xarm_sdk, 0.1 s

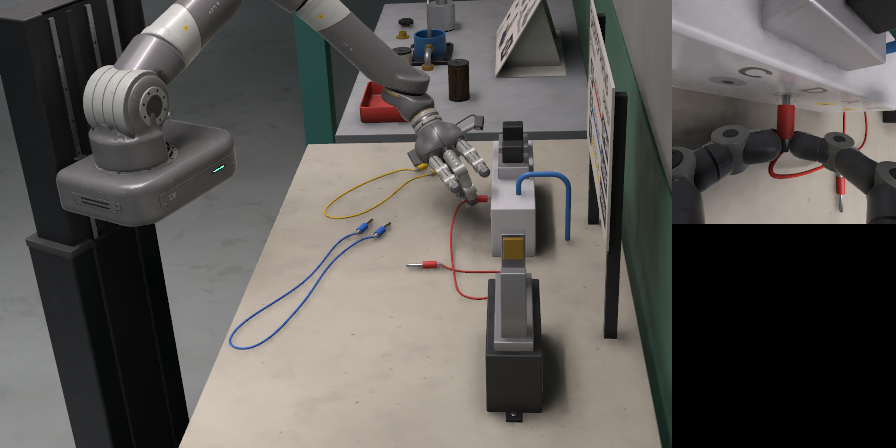R 504 431 52, 70 -31 -64, 32 -67 67, 5, tips 0 -14 157, 30 120 161, 0 14 160, -30 120 161. Base. Camera 1384 -1235 962, -53 72 -45, 83 55 -8
arm.set_servo_cartesian([503.7, 431.2, 51.7, 133.8, -21.5, 46.8])
arm.set_gripper_position(28)
arm.move_thumb(0.0, -14.5, 157.3)
arm.move_index(30.3, 119.5, 161.1)
arm.move_middle(0.0, 13.9, 159.8)
arm.move_ring(-30.3, 119.6, 161.4)
base.move(0.0, 0.0, 0.0)

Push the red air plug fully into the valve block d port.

arm.set_servo_cartesian([516.0, 436.7, 51.5, 133.8, -21.5, 47.0])
arm.set_gripper_position(0)
arm.move_thumb(0.0, 1.3, 147.4)
arm.move_index(30.3, 111.6, 167.0)
arm.move_middle(0.0, -12.8, 141.9)
arm.move_ring(-30.3, 111.9, 167.2)
base.move(0.3, 0.0, 0.0)
